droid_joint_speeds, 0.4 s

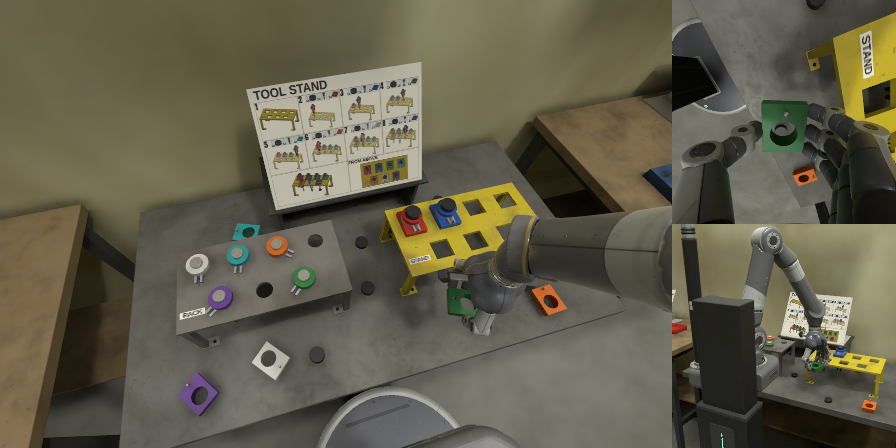R joints 19 9 -13 139 -4 34 -21, 365 -188 170, 5 -3 -100, 91 -41 6, 53, tips 0 -39 176, 30 37 178, 0 37 178, -30 37 178. Torso joints 756. Base. Camera 222 151 839, 52 -14 -84, -27 -96 0

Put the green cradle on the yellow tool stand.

[0.08, -0.08, 0.06, -0.22, -0.11, 0.35, -0.63, 0.75, 0.000, 0.000, 0.000, 0.000, 0.000, 0.000, 0.000, 0.000, 0.000, 0.000, 0.000, 0.000, 0.000, 0.000, 0.000, 0.000]
